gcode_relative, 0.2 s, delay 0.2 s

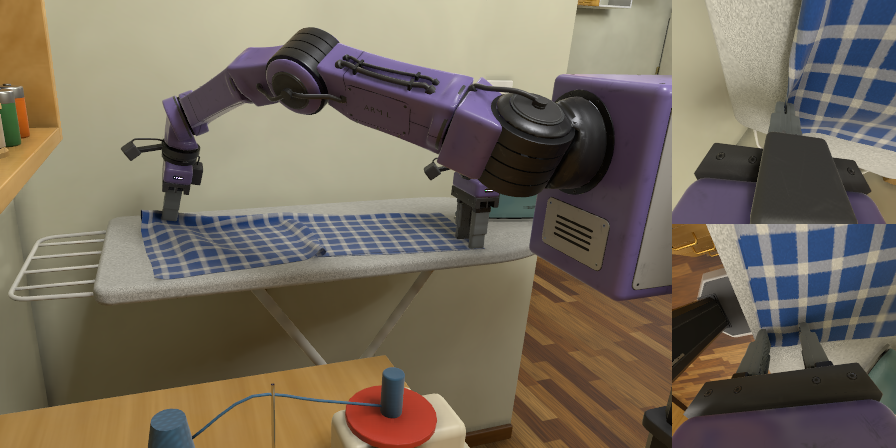R 397 86 894, 0 0 -100, 100 -3 0, 42. L 606 639 917, 27 19 -94, -96 5 -27, 2. Camera -472 647 1256, 90 -30 -32, -30 -95 3

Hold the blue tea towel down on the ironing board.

T1 G91 G1 X-0.1 Y0.0 Z0.7
T2 G91 G1 X-0.8 Y9.2 Z-1.4 A0.8 B-0.6 C0.0 S0.0
